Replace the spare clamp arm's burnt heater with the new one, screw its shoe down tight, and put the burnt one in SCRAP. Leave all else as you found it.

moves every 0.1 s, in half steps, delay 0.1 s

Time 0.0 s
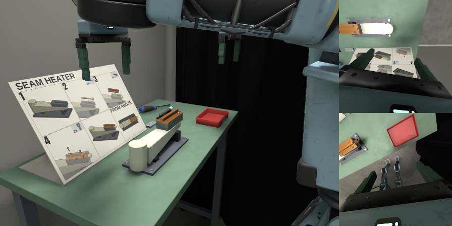C519 R559529480499600500564500577110e630471511 L463530398501600500437500423110e489488327

hold
B503499505
B512498518
B524496536
B535495551
B541494561
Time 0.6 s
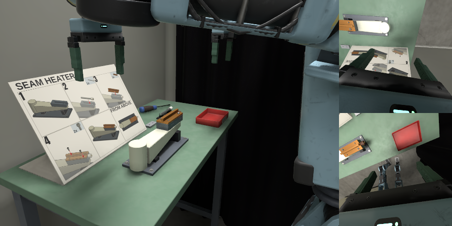C519 R549528481499600501558500581110e620471515 L459530392500600500442500418110e489488324

B544494565
B543494565
B537495557
B529496545
B519497528
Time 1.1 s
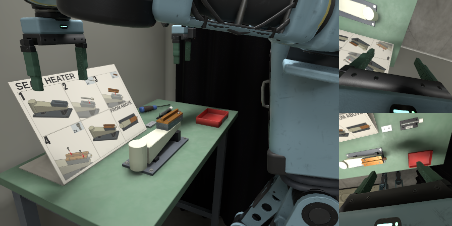C519 R511529480500600500538500592110e574471529 L444531373501600500463500407110e490488313

B507499511
hold
hold
hold
hold
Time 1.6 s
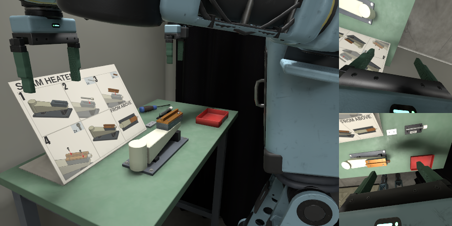C519 R507528478499600500535500594110e563471531 L444530369501600500466500406110e491488311

hold
hold
hold
R493512515500516500460
R479528534500536500460
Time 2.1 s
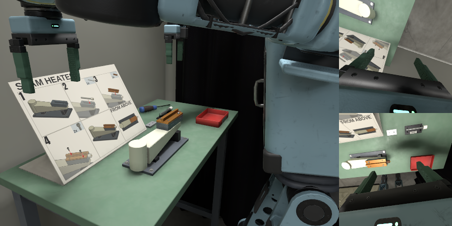C519 R506529479499600500536500593110e563471531 L443530369501600500466500406110e491488311

R467546555500556500460
R460556569500570500470
R457562576500578500500e499526508 L500500500
R454562580500582500500e496526504
R452564582500584500500e490530501
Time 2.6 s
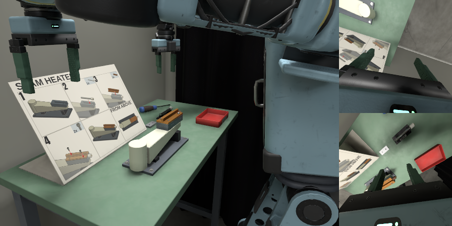C519 R497543496500600500583500556060e563477533 L443531369501600500466500406110e491488311

R450566582502586500500
R450568582502586500500
R450564582502584502500
R452566582500584502500
R452566582500584502500
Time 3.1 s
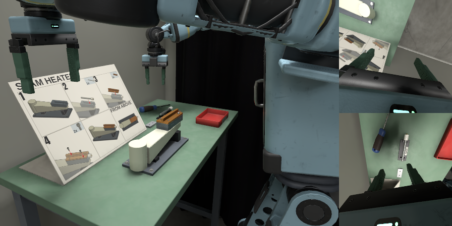C519 R484561519500600500598500478060e558487532 L443530369501600500466500406110e491488311

R455562576502580500500
R458556568502572500500
R470548545502550500500
R484536525502526502500
R491520507500510502500
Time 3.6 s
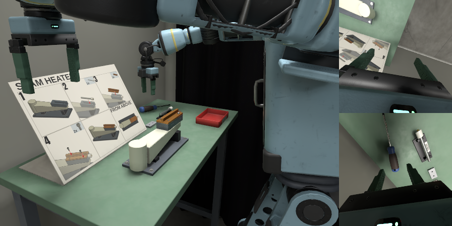C519 R474576536501600500567499426060e548500523 L443531369501600500466500406110e491489311

hold
hold
R500498500
hold
hold
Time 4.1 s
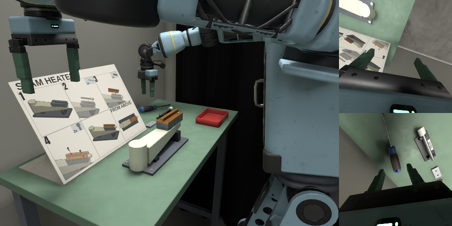C519 R474577537500600500565500424060e547503521 L443531369501600500466500406110e491488311

hold
R509516511502498500500
R518534520
R528552529500498500500
R528556529
R522554522
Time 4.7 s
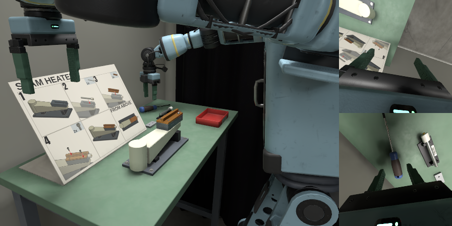C519 R477584540500600500566500425060e549506523 L443531369501600500466500406110e491489311

R511548509500498500500
R504542502
R500538500
R498522500
hold
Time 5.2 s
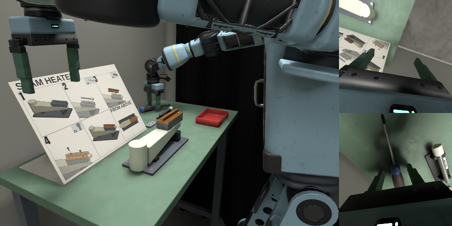C519 R480596543500600500567500426060e549514522 L443531369501600500466500406110e491488311

R500500500
hold
hold
hold
R500500500500500500460
R500500500500500500460
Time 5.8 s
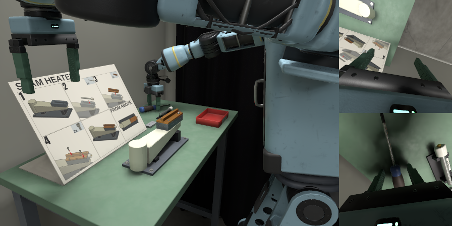C519 R480597543500600500567500426059e549514521 L443531369501600500466500406110e491488311

R500500500500500500460
R500500500500500500461
hold
hold
R500496500
R500480500
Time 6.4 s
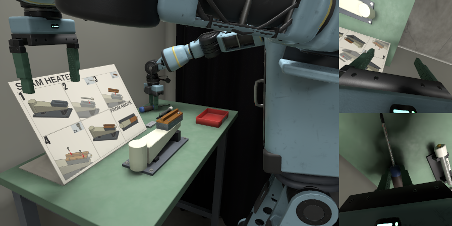C519 R480597543500600500567500426026e549514521 L443531369501600500466500406110e491488311

R500460500
R502436498e514448525
R505416494
R511406485
R520404476
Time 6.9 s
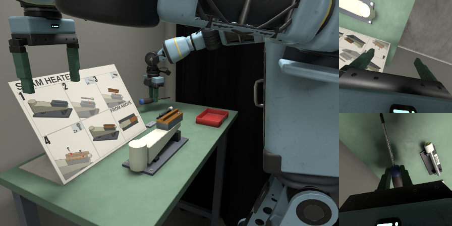C519 R481584543500600501567501426026e552504527 L443530369501600500466500406110e491488311

R522410474
R520420474
R518440480
R511460485
R505480492
